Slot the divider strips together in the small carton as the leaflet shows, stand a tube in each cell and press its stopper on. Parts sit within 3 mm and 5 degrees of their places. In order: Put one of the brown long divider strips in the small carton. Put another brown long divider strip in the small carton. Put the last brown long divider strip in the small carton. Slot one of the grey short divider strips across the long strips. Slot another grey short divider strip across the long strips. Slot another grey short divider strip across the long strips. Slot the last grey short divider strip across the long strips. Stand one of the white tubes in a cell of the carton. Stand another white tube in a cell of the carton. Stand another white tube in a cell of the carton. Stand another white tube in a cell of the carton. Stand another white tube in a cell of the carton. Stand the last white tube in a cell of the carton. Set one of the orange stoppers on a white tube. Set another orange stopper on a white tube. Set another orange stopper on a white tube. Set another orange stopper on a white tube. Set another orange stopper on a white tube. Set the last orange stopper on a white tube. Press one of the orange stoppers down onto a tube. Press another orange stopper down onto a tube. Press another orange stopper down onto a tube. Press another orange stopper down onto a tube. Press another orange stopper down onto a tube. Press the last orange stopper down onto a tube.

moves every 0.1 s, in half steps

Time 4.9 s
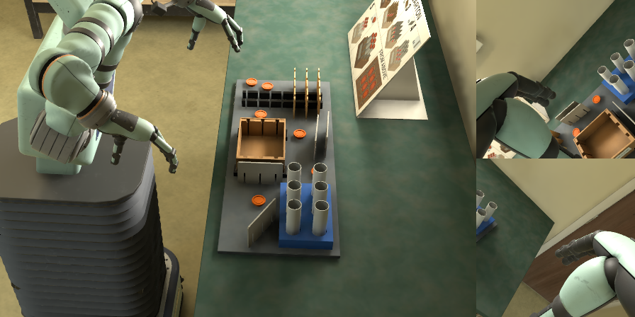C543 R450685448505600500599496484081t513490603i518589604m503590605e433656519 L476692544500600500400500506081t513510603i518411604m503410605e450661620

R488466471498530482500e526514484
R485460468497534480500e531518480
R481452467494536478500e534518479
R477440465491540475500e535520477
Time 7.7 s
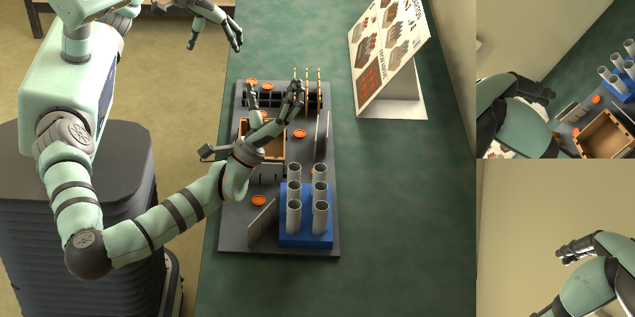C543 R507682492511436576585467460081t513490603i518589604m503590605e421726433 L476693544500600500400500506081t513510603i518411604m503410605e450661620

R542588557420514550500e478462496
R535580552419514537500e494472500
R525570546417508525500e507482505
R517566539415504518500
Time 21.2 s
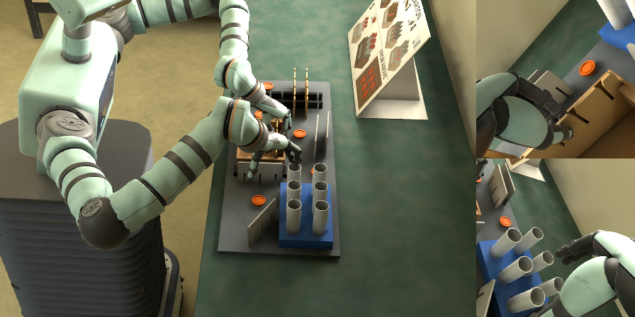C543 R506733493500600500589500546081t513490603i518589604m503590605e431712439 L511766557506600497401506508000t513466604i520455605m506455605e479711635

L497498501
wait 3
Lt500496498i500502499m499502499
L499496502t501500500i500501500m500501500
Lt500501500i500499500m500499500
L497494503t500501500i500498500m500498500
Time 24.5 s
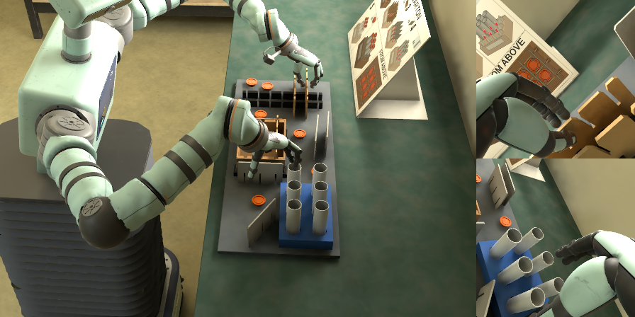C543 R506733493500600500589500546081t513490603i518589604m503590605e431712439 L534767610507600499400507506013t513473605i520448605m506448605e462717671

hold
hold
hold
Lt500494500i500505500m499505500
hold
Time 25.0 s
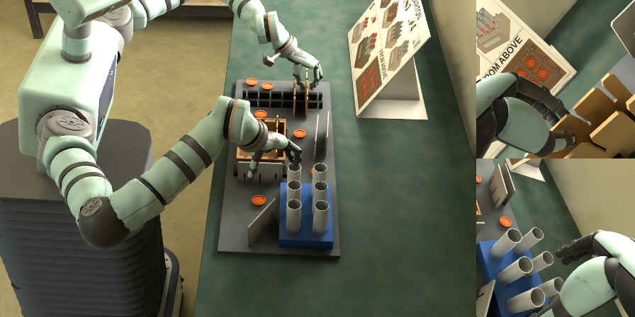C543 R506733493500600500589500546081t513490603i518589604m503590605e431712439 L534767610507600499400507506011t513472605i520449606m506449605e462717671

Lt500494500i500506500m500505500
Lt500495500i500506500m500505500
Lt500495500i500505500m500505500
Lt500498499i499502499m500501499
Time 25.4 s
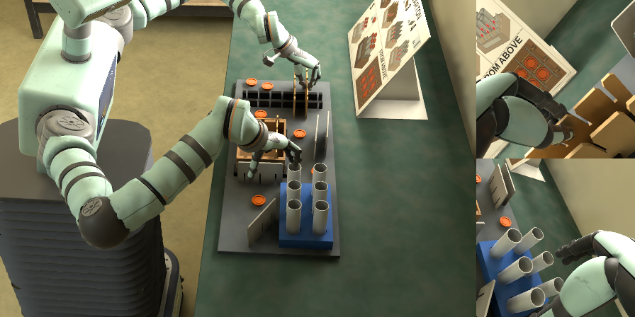C543 R506732493500600500589500546081t513490603i518589604m503590605e431712439 L534767610507600499400507506000t513468605i521455606m505455606e462717671

Lt500493497i498503498m500501498
Lt501490496i498504498m500502498
L498490499i499502498
L497476501i500502498e502484494
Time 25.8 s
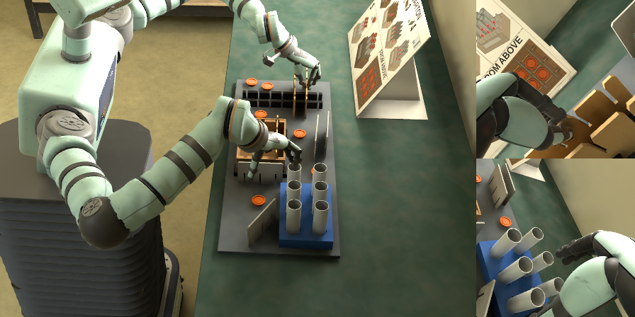C543 R506733493500600500589500546081t513490603i518589604m503590605e431712439 L534767610507600499400507506000t513468605i519457606m505455604e462717671

L497460501t501491497i500502498
L498448499i500502498
L493436491502500501500
L482424476
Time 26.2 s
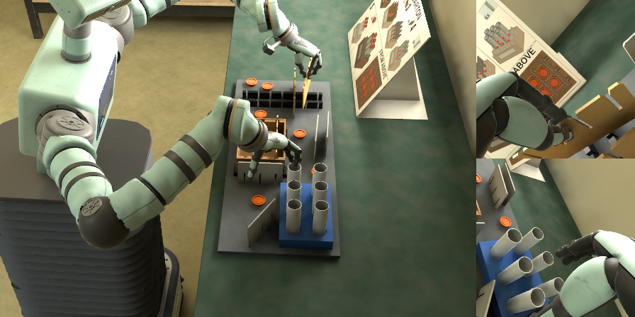C543 R506732493500600500589500546081t513490603i518589604m503590605e431712439 L534756609507600500400507506000t512468605i520457606m506454605e462711671

L470430452504500501500
L457452429504500500500
L449470418504500500500
L446482412504500501500
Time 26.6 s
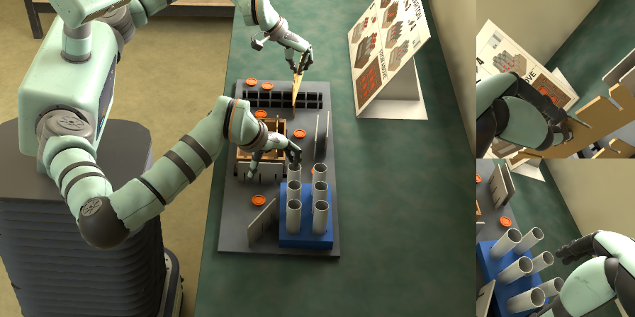C543 R506733493500600500589500546081t513490603i518589604m503590605e431712439 L525745595507600503400507506000t512468605i520458606m506454605e465704663

L445488410504500501500
L444488412504500500500
L444488412
L446490414502500501500
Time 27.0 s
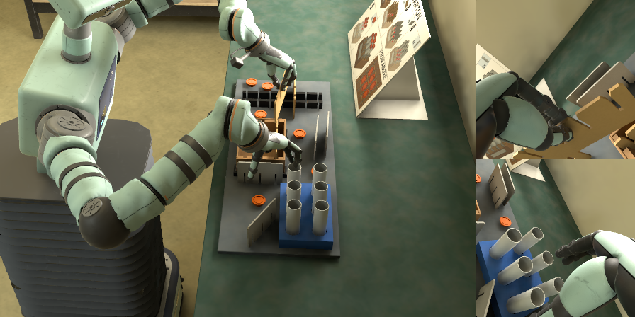C543 R506733493500600500589500546081t513490603i518589604m503590605e431712439 L513743575507600506400507506000t512467605i520458606m506454605e471697648

L447498417504500501500
L448510419504500501500
L461520440502500501500t503491497i500500499
L481528471
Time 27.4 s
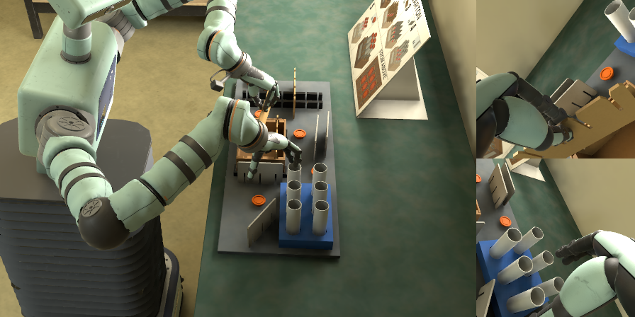C543 R506733492500600500589500546081t513490603i518589604m503590605e431712439 L503746558507599509400506506000t512467605i520457606m506454605e474693630

L493522495
L497510503
hold
hold
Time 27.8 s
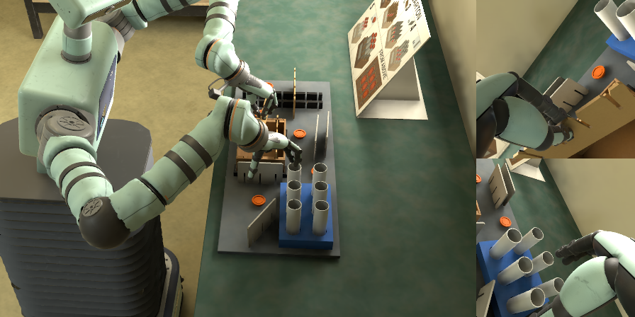C543 R506733493500600500589500546081t513490603i518589604m503590605e431712439 L502749557507599508400506506000t513467605i520457606m506454605e474694629

hold
L499496504500490500500
L500496506498480499500
L499496504498478499500
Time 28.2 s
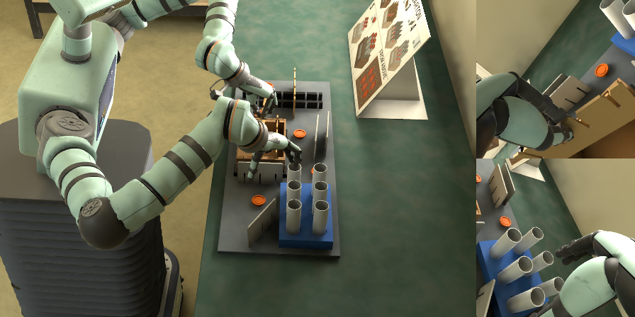C543 R506733493500600500589500546081t513490603i518589604m503590605e431712439 L502749557506599508400506499000t513467605i520457606m506454605e474693627

L499496504500480500500
L497500501500486500500
L497506501
L499510504
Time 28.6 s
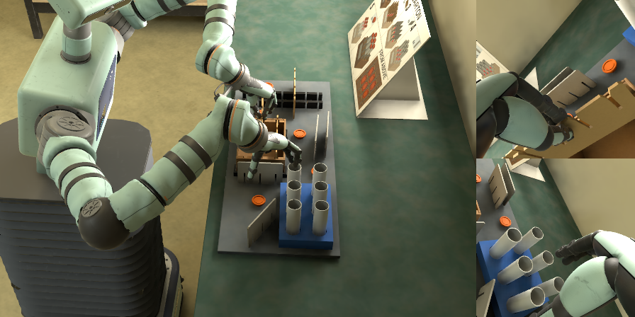C543 R506733492500600500589500546081t513490603i518589604m503590605e431712439 L502750557505600509401506488000t513467605i520457606m506454605e473691624

L499510504
L497510501
L498510499
L497506497
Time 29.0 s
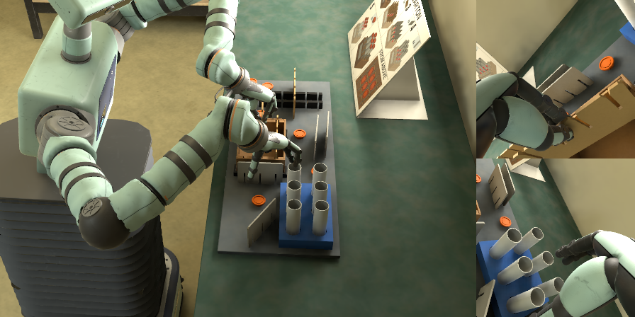C543 R506733493500600500589500546081t513490603i518589604m503590605e431712439 L502753557505600509401506488000t513467605i520457606m506454605e474692623

L498502495
L498502499494500500500
L497504507489500500500
L497508512489500500500
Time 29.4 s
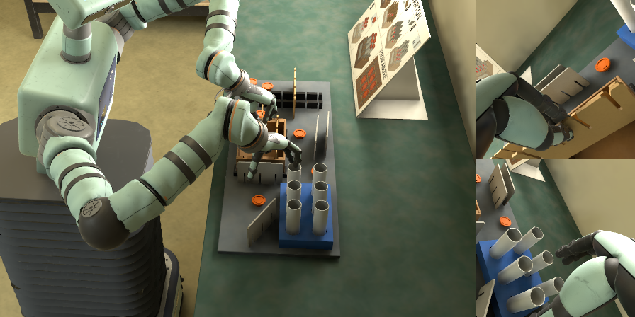C543 R506733492500600500589500546081t513490603i518589604m503590605e431712439 L502754556505600505401505488000t513467605i520457606m506454605e475694625

L497510512489500500500
L499504508
hold
Lt503490497i500501499
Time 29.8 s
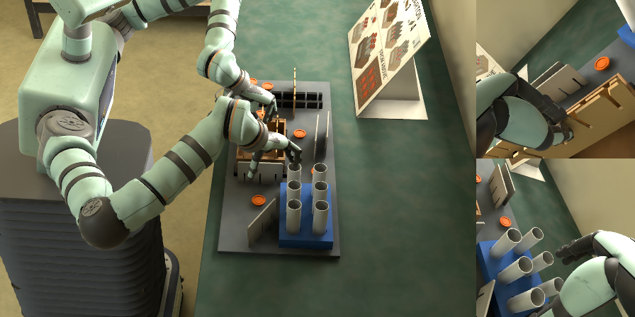C543 R506733493500600500589500546081t513490603i518589604m503590605e431712439 L502756558505600500401505488000t513467605i520457606m506454605e475696628

hold
hold
hold
L499498504
hold
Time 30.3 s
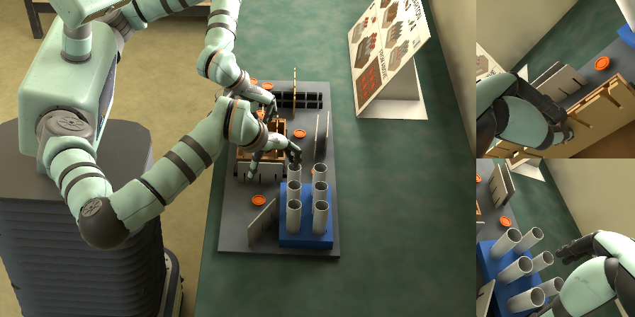C543 R506733493500600500589500546081t513490603i518589604m503590605e431712439 L502756558505600500401505488000t513467605i520457606m506454605e475696628

L499498504
hold
hold
L497508501
L497520501
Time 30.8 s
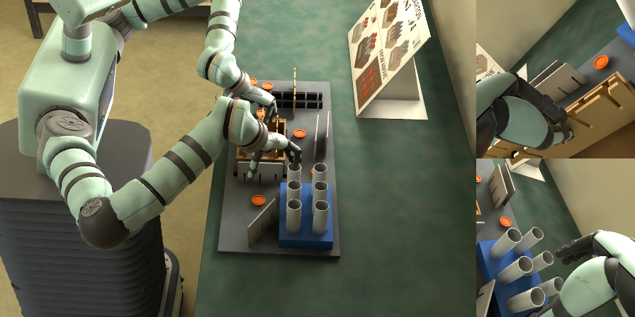C543 R506733493500600500589500546081t513490603i518589604m503590605e431712439 L502758558505600500401505488000t513467605i520457606m506454605e475696628

L497528501501500498500
L497534501
L495532502
L495522502
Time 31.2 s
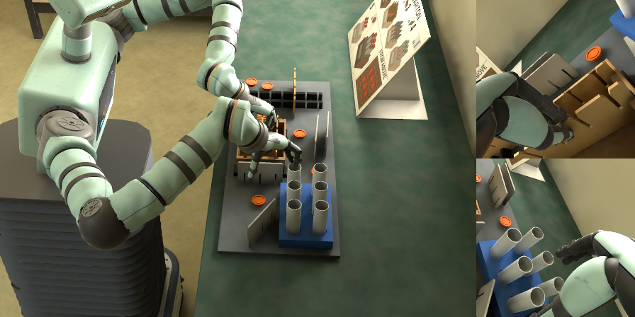C543 R506733493500600500589500546081t513490603i518589604m503590605e431712439 L502765558506600501401506488000t513467605i520457606m506454605e477700627

L497510501
L497502501
hold
hold
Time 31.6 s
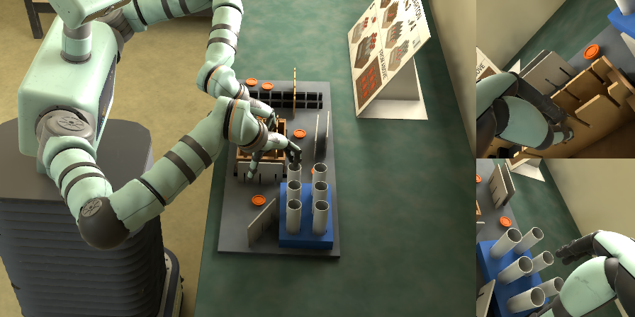C543 R506733493500600500589500546081t513490603i518589604m503590605e431712439 L502766557506600500401506488000t513467605i520457606m506454605e477701626

Lt503493497i500498500
L499496502t501498499i500501500m500501500
Lt500501500i500499500m500499500
L497494503t500501500
L497480503t500501500i500497501m500498500
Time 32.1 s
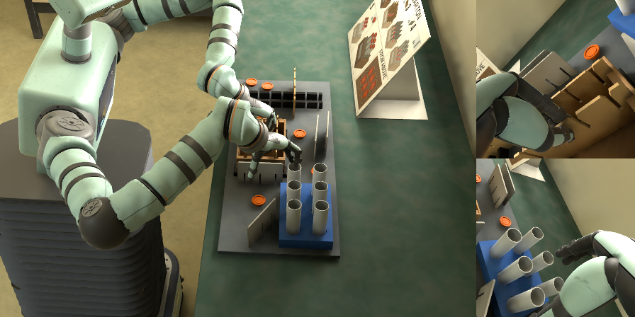C543 R506733493500600500589500546081t513490603i518589604m503590605e431712439 L502766558506600500401506488002t513469605i520457606m506453605e477701626

L499464504t500502500i501495501m500497500
L502446511501502498500t500505500i500491501m500494500
L508432524501504498500i500490500
L520442553500506500500t500502500i500492500m500498500
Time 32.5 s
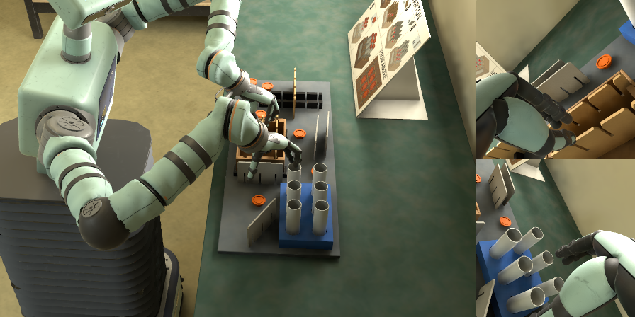C543 R506733492500600500589500546081t513490603i518589604m503590605e431712439 L503755560506600501401506489011t512473605i520451607m506448605e475695631

L531462579500508500500i500496498
L538480594500510500500i500499499
L541492598500508500500
L540496595501508498500
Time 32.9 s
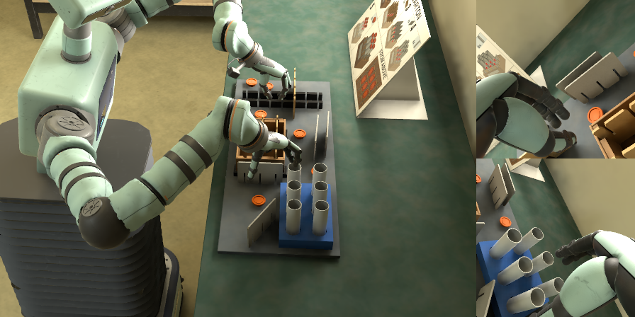C543 R506733493500600500589500546081t513490603i518589604m503590605e431712439 L512750579506600500400506496013t512473605i520448606m506448605e470698651

L538498594501508498500
L538500594500508500500
L538504594500508500500
L537518587501508498500
